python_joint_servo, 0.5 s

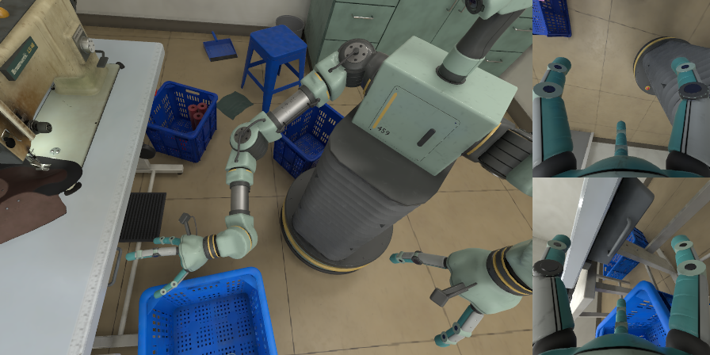R joints 60 20 -77 66 13 -93 -55, 752 -276 25, 79 -56 -23, -19 14 -97, 142, tips 0 -82 146, 71 42 147, -71 41 147. L joints 120 47 -96 112 -106 119 -64, 420 223 250, 0 0 -100, 0 -100 0, 142, tips 0 82 147, 71 -41 147, -71 -41 147. Torso joints 143. Camera 718 2 734, -44 -29 -85, -67 74 10
right.servo_j([1.045, 0.355, -1.336, 1.155, 0.225, -1.630, -0.957])
right.gripper.move(0.142)
right.move_thumb(0.000, -0.082, 0.146)
right.move_index(0.071, 0.042, 0.147)
right.move_middle(-0.071, 0.041, 0.147)
left.servo_j([2.087, 0.814, -1.676, 1.960, -1.849, 2.082, -1.124])
left.gripper.move(0.142)
left.move_thumb(0.000, 0.082, 0.147)
left.move_index(0.071, -0.041, 0.147)
left.move_middle(-0.071, -0.041, 0.147)
torso.move(0.143)

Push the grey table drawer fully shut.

right.servo_j([1.011, 0.404, -1.301, 1.388, 0.314, -1.805, -0.958])
right.move_thumb(0.000, -0.083, 0.147)
right.move_index(0.071, 0.041, 0.147)
right.move_middle(-0.072, 0.042, 0.147)
left.servo_j([2.086, 0.814, -1.677, 1.960, -1.850, 2.081, -1.123])
